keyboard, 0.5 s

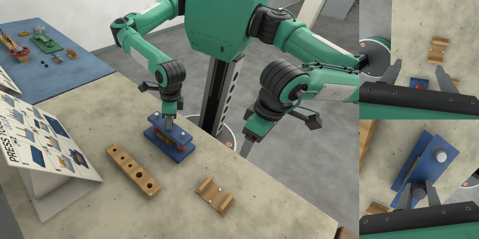R -9 517 511, 0 100 0, 1 0 100, 28. L 224 419 341, 0 100 0, -69 0 -72, 72. Camera 631, 4 70 72, 100 -6 0

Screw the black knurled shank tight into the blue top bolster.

R> d1 e31 x4
